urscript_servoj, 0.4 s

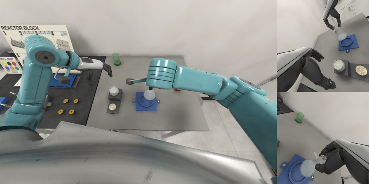R joints 70 12 -76 123 32 -115 90, 394 -2 165, 1 0 -100, 100 -3 1, 25, tips 15 25 124, 22 64 125, 3 65 125. L joints 17 43 2 137 64 -96 1, 373 248 174, 0 0 -100, -76 65 0, 84, tips 15 2 124, 21 -97 125, 4 -96 125. Torso joints 348. Base. Head 11 59. Camera 121 12 538, 50 9 -86, 18 -98 0
servoj([1.2190, 0.2130, -1.3308, 2.1509, 0.5563, -2.0144, 1.5776]) # right
rq_move(190) # right
set_thumb([0.015, 0.025, 0.124]) # right
set_index([0.022, 0.064, 0.125]) # right
set_middle([0.003, 0.065, 0.125]) # right
servoj([0.3008, 0.7509, 0.0409, 2.3973, 1.1141, -1.6781, 0.0099]) # left
rq_move(32) # left
set_thumb([0.015, 0.002, 0.124]) # left
set_index([0.021, -0.097, 0.125]) # left
set_middle([0.004, -0.096, 0.125]) # left
set_torso([0.348])
set_base([0.000, 0.000, 0.0000])
set_head([0.1855, 1.0333])

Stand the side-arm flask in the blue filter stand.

servoj([1.2985, 0.1984, -1.5211, 2.1395, 0.6039, -1.9235, 1.7586]) # right
rq_move(229) # right
set_thumb([0.017, 0.043, 0.120]) # right
set_index([0.021, 0.053, 0.121]) # right
set_middle([0.004, 0.059, 0.123]) # right
servoj([0.2995, 0.7515, 0.0437, 2.3982, 1.1156, -1.6778, 0.0093]) # left
set_thumb([0.015, 0.003, 0.124]) # left
set_index([0.021, -0.096, 0.125]) # left
